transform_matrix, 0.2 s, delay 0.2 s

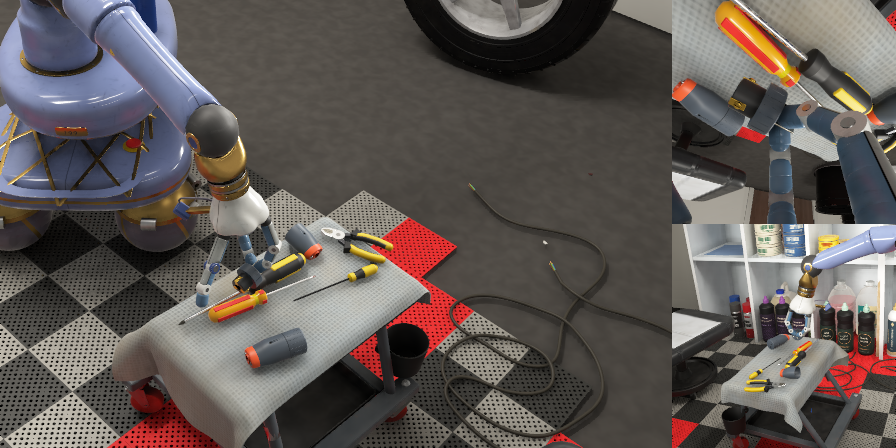R 609 389 428, 9 25 -96, -73 67 10, 67, tips 0 -112 126, 6 -1 141, -6 -1 141. Camera 1536 382 1346, -74 10 -66, 7 99 8
matrix: -0.675 -0.732 0.094 0.609 -0.695 0.673 0.252 0.389 -0.248 0.105 -0.963 0.428; gripper: 0.067; thumb: 0.000 -0.112 0.126; index: 0.006 -0.001 0.141; middle: -0.006 -0.001 0.141

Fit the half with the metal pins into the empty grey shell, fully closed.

matrix: -0.224 -0.975 0.009 0.559 -0.967 0.223 0.121 0.395 -0.120 0.018 -0.993 0.428; gripper: 0.068; index: -0.007 -0.002 0.133; middle: 0.007 -0.002 0.134
